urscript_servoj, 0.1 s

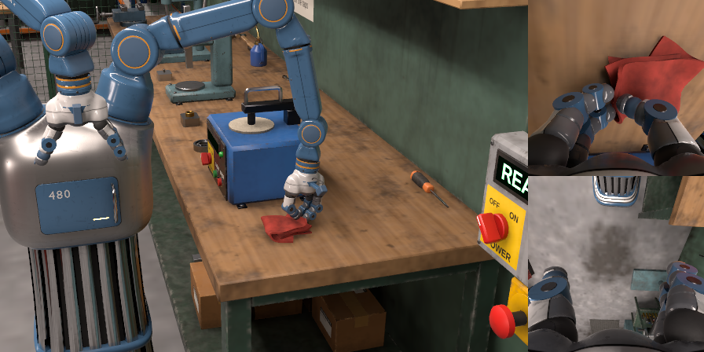R joints -25 37 4 97 -24 58 -46, 447 16 1209, 0 0 -100, 0 100 0, 115, tips 0 -72 116, 15 70 117, -15 70 117. L joints 72 47 1 102 -8 19 41, 184 536 887, 3 -14 -99, 26 -96 14, 1, tips 0 12 112, 15 -12 114, -16 -12 115. Torso joints 362. Camera 1710 8 1682, -88 25 -40, 27 96 0
servoj([-0.4421, 0.6422, 0.0710, 1.7001, -0.4122, 1.0158, -0.8104]) # right
rq_move(0) # right
set_thumb([0.000, -0.072, 0.116]) # right
set_index([0.015, 0.070, 0.117]) # right
set_middle([-0.015, 0.070, 0.117]) # right
servoj([1.2584, 0.8281, 0.0189, 1.7766, -0.1475, 0.3296, 0.7133]) # left
rq_move(252) # left
set_thumb([0.000, 0.012, 0.112]) # left
set_index([0.015, -0.012, 0.114]) # left
set_middle([-0.016, -0.012, 0.115]) # left
set_torso([0.362])

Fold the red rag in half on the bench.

servoj([-0.4422, 0.6424, 0.0708, 1.7012, -0.4126, 1.0148, -0.8098]) # right
servoj([1.2628, 0.8241, 0.0245, 1.7782, -0.1460, 0.3362, 0.7105]) # left
rq_move(255) # left
set_thumb([0.000, 0.011, 0.111]) # left
set_index([0.015, -0.010, 0.113]) # left
set_middle([-0.016, -0.010, 0.114]) # left
